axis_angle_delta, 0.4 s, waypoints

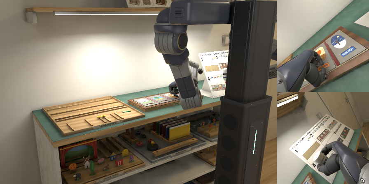R 326 -423 1002, 89 40 -23, 41 -91 0, 32, tips 15 22 124, 23 69 125, 6 70 125, -10 42 57, -22 41 53. L 435 -142 863, 0 0 -100, -100 -1 0, 2, tips 17 -34 106, 18 -58 108, 7 -44 64, -10 -42 57, -22 -42 52. Base. Camera -711 851 1337, 82 -51 -28, -53 -85 -1

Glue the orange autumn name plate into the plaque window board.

right position: 0.0 0.0 0.0; gripper: 1.7; thumb: 0.1 0.7 -0.1; index: -0.1 -0.4 0.0; middle: 0.0 -0.3 -0.1; ring: 0.0 0.0 0.0; little: 0.0 0.0 0.0
left position: 0.0 0.0 0.0; gripper: 0.6; thumb: 0.0 0.3 0.1; index: 0.0 -0.3 0.0; middle: 0.0 0.0 0.0; ring: 0.0 0.1 0.0; little: 0.1 0.1 0.1
base: 0.0 0.0 0.0
